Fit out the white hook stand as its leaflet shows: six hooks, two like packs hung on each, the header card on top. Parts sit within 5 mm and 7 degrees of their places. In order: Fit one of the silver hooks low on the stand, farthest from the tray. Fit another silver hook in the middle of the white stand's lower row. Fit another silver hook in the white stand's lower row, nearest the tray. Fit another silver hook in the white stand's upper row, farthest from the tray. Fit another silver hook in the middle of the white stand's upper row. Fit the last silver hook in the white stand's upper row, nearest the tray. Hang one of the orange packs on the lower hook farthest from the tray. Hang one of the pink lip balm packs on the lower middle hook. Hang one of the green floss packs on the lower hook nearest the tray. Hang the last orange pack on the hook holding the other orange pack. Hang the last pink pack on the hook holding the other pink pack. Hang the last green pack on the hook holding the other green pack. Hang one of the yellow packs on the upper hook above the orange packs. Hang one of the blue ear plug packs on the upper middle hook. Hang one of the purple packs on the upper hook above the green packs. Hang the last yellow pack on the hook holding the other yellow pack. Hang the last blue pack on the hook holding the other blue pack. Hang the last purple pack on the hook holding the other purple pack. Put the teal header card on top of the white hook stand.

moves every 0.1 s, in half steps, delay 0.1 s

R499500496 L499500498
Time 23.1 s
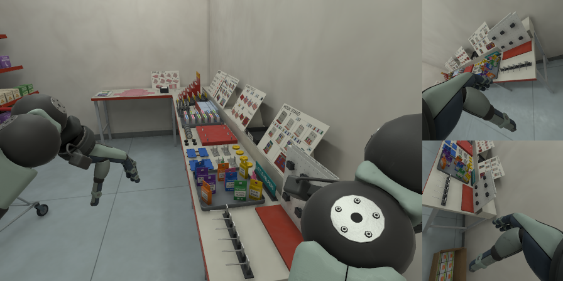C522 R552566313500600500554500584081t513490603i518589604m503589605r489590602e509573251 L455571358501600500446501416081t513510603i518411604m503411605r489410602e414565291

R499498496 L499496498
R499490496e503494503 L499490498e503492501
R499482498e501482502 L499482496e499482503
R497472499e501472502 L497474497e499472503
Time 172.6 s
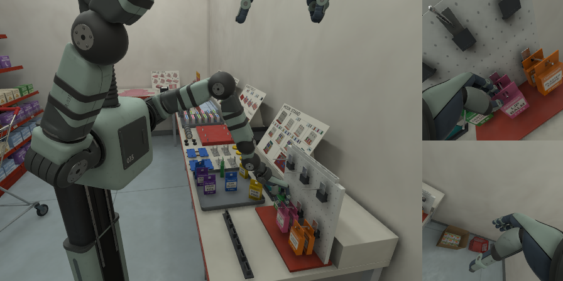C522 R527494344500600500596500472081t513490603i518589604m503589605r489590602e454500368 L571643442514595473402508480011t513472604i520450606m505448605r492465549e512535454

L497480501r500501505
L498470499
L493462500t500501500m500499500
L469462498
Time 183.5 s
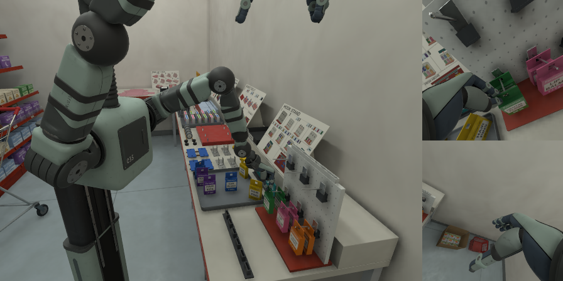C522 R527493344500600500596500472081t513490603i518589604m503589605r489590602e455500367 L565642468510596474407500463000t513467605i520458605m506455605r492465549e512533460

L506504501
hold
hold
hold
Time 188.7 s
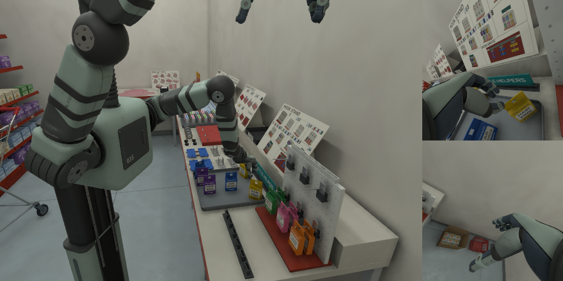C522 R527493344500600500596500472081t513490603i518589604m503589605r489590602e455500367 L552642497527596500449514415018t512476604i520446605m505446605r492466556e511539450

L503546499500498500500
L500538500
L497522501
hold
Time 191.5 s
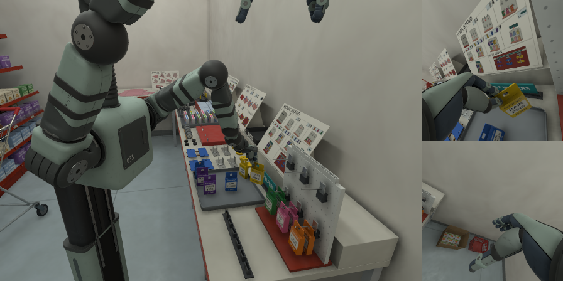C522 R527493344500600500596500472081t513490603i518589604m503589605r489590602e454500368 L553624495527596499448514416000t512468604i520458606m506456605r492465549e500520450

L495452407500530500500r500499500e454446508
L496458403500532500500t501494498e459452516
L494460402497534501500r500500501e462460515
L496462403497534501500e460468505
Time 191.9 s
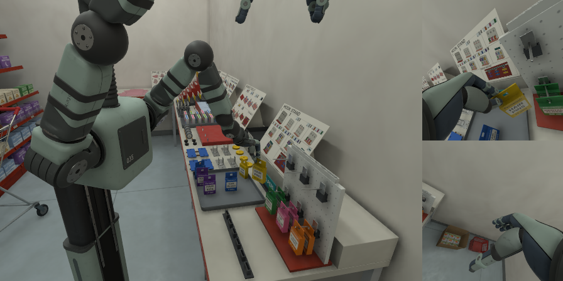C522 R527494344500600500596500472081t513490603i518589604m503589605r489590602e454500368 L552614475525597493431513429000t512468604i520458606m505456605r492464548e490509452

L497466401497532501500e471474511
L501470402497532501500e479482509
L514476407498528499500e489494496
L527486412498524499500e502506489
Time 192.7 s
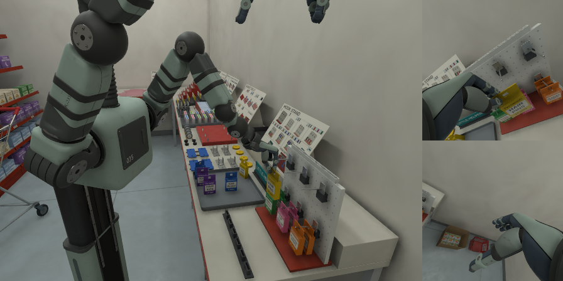C522 R527494344500600500596500472081t513490603i518589604m503589605r489590602e455500367 L560605436519596482409511461000t512468604i520458606m505456605r492465549e488508451

L532494424499520502500
L530494427497518501500
L525494441498514499500
L519496458498510499500e518518492
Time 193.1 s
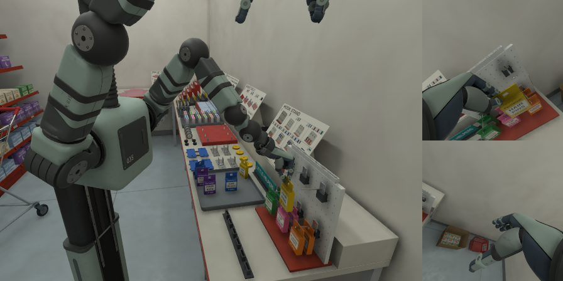C522 R527494344500600500596500472081t513490603i518589604m503589605r489590602e455500367 L567604419516596479404510474000t512468604i520458606m505456605r492465549e491512448

L509496480e515512502
hold
L496498502
hold
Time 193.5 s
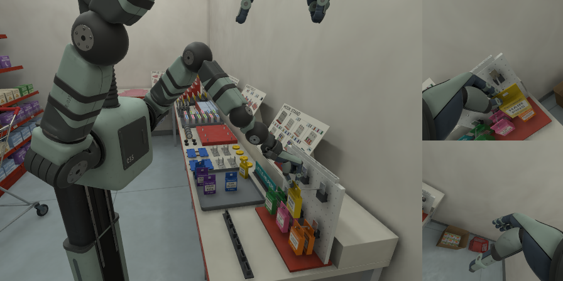C522 R527494344500600500596500472081t513490603i518589604m503589605r489590602e454500368 L569604415515596478403510477000t512468604i520458606m505456605r492465549e492513448

hold
hold
hold
L501498503
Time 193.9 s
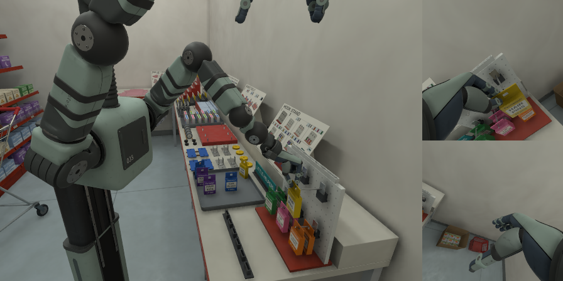C522 R527494344500600500596500472081t513490603i518589604m503589605r489590602e455500367 L569604415516596478403510477000t512468604i520458606m505456605r492465549e492513448

hold
hold
L496500502
hold
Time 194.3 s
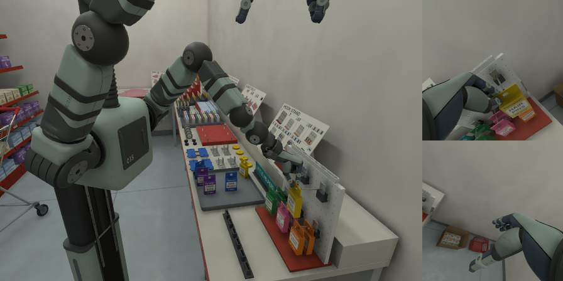C522 R527494344500600500596500472081t513490603i518589604m503589605r489590602e454500367 L569604415516596478403510477000t512468604i520458606m505456605r492465549e492513448

L499500502502498497500
L503502502502492492500e508512491
L510504503501490491500
L516506505499488490500e517522491
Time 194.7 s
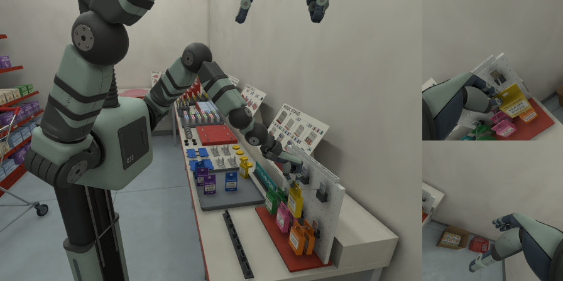C522 R527494344500600500596500472081t513490603i518589604m503589605r489590602e454500368 L570604415520596479405514474000t512468604i520458606m505456605r492465549e493515447

L525506505501490491500e520526493
L537506508
L546504513
L548504514
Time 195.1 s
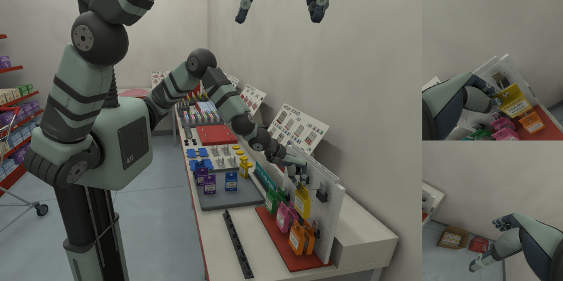C522 R527494343500600500596500472081t513490603i518589604m503589605r489590602e455500367 L577606417525595481407518468000t512468604i520458606m505456605r492465549e498519447

L539506509
L525506505
L511504504
hold
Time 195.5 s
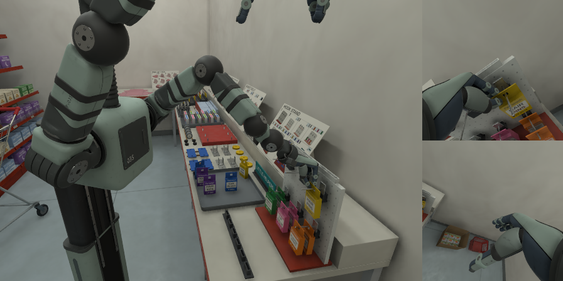C522 R527494344500600500596500472081t513490603i518589604m503589605r489590602e454500368 L585607418525595481407518469000t512468604i520458606m505456605r492465549e501523447

hold
L497500501
hold
Lt501501499i500499500m500499500
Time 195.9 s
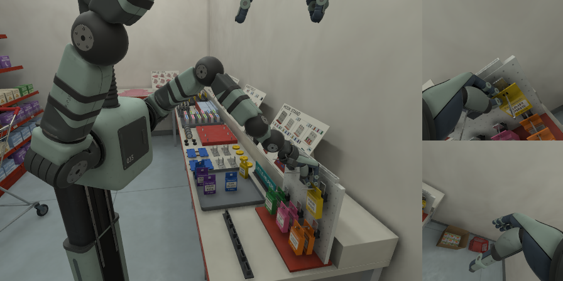C522 R527493344500600500596500472081t513490603i518589604m503589605r489590602e454500368 L585608418525595481407518469000t512468604i520458606m505456605r492465549e501523447

L497498501
Lt502501499i500499500m500498500
Lt501503500i500499500
Lt501505501i500499500
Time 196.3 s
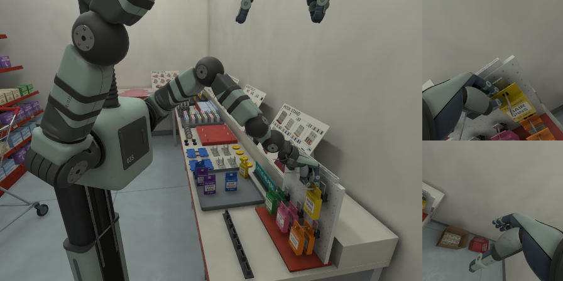C522 R527494344500600500596500472081t513490603i518589604m503589605r489590602e454500368 L585608418525595481407518469002t513470603i520457606m505454605r492465549e501523447

Lt499505501i500499500m500498500
Lt498504501i500499500
Li500499500
Li500499500m500498500
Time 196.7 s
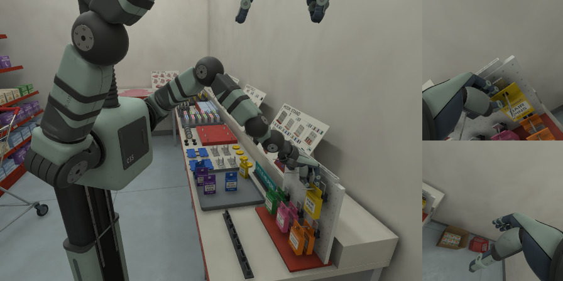C522 R527494344500600500596500472081t513490603i518589604m503589605r489590602e454500368 L585608418525595481407518469008t513475604i520456606m505452605r492465549e501523447

Li500499500
Li500499500
Li500499500m499498500
Li500499500
L499494502t501497500i500494500m501498500r500501505
L499486502
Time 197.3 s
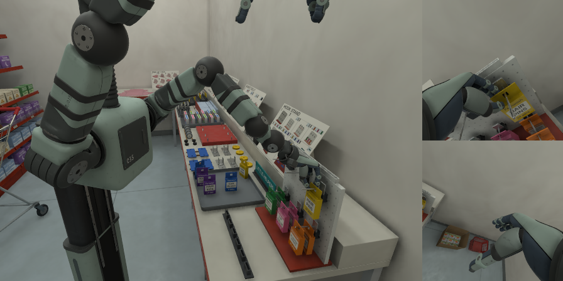C522 R527494344500600500596500472081t513490603i518589604m503589605r489590602e454500368 L585607418525595481407518469012t512475605i520453605m504449605r492465550e501523447

L497472501m501499500r500501505
L495460501i500497500
L477460500
L446468497
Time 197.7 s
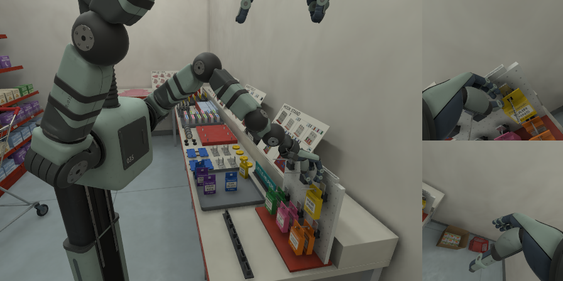C522 R527494344500600500596500472081t513490603i518589604m503589605r489590602e454500368 L583601418525595481407518468012t513473605i520448605m505448605r492466555e498519448

L416476498
L398486506
L393498522500494500500
L402512543500486500500e469472505
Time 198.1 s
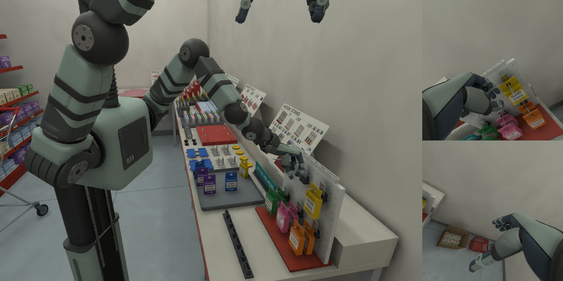C522 R527493344500600500596500472081t513490603i518589604m503589605r489590602e454500368 L564598419526595481407518467012t513473605i520448605m505448605r492466555e487509449

L422524564502476501500e493488512
L447534580501468503500
L464542587501462503500
L470544589501460503500
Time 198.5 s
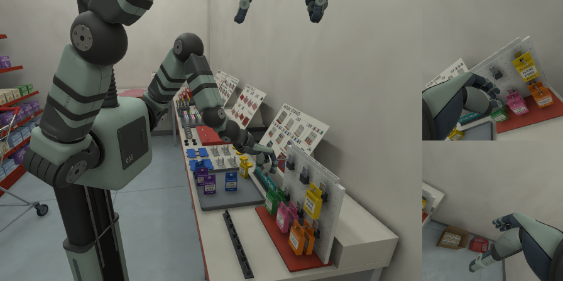C522 R527494344500600500596500472081t513490603i518589604m503589605r489590602e455500367 L551605435528595487417518448012t513473605i520448605m505448605r492466555e487508450

L467542589501462503500
L465538588499462502500
L464538590499462502500
L467540594502460501500
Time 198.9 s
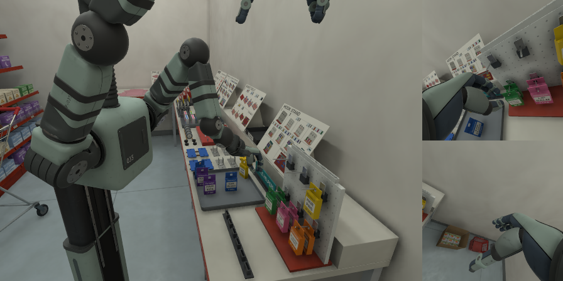C522 R527494344500600500596500472081t513490603i518589604m503589605r489590602e454500367 L544613454530595494434516426012t513473605i520448605m505448605r492466555e492511450

L469540590501462503500
L469538590501462503500
L468538592499462502500
L465538593500462500500
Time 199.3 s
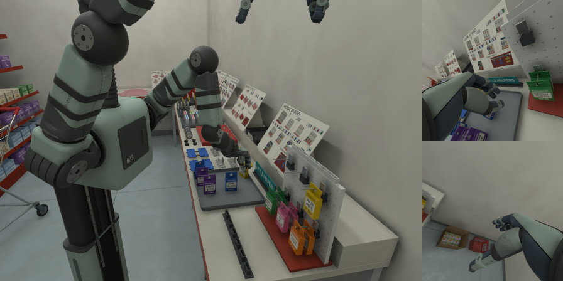C522 R527494344500600500596500472081t513490603i518589604m503589605r489590602e455500367 L538622474529596503458515411012t513473605i520448605m505448605r492466555e499517453

L465536593499462502500e536532525
L467534594499462502500
L466534596499460502500
L466536596499460502500
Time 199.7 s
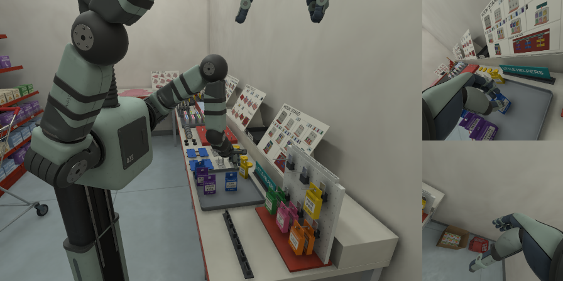C522 R527493344500600500596500472081t513490603i518589604m503589605r489590602e454500367 L531630495526596510485514402012t513473605i520448605m505448605r492466555e507524460

L470536589499464502500
L472536581502466501500
L477536560502470501500
L487534531500478500500
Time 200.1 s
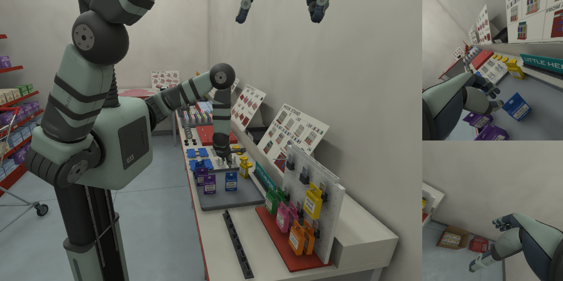C522 R527493344500600500596500472081t513490603i518589604m503589605r489590602e454500368 L525638512522596516510514401012t513473605i520448605m505448605r492466555e514532470

L493526512500486500500
hold
hold
hold
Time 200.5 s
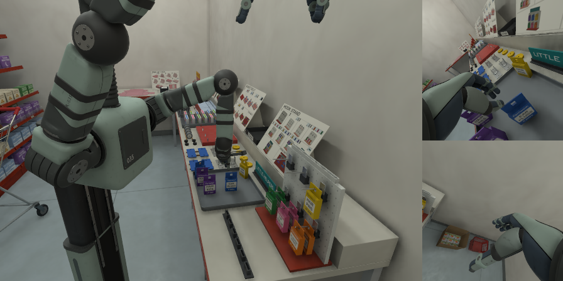C522 R527494344500600500596500472081t513490603i518589604m503589605r489590602e454500368 L525642514521596517516514402012t513473605i520448605m505448605r492466555e515535472

hold
hold
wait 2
L498498496
hold
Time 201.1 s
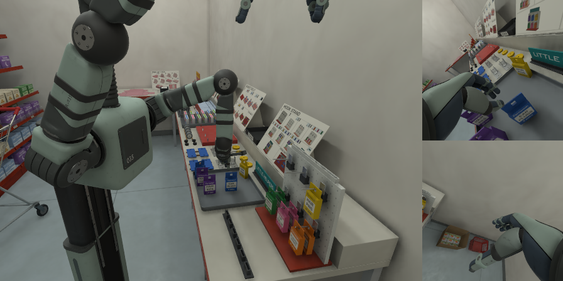C522 R527494344500600500596500472081t513490603i518589604m503589605r489590602e454500368 L525642514521596517516514402012t513473605i520448605m505448605r492466555e515535471

hold
hold
L497520501500498500500t500503500i500498500m500497500
L497540501500496500500
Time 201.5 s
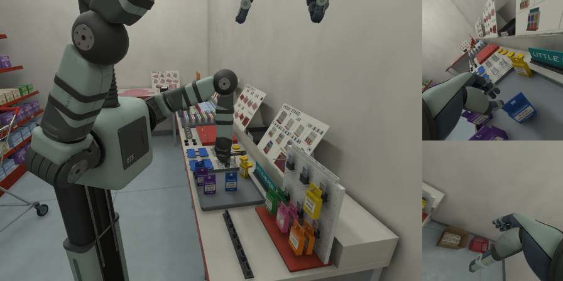C522 R527493344500600500596500472081t513490603i518589604m503589605r489590602e454500368 L525642513521596517516514402012t513473605i520448605m505448605r492466555e516537471

L497546501
L497538501
L497520501
L497506498
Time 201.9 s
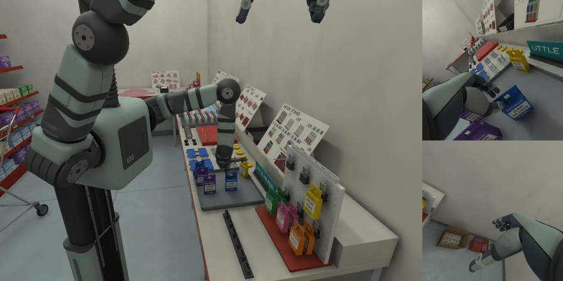C522 R527494344500600500596500472081t513490603i518589604m503589605r489590602e454500368 L525651513520596517517514402018t513476605i520446605m505445605r492466555e518545470

hold
hold
Lt500497500i500502500m500502500
Lt500494500i500505500m500505500
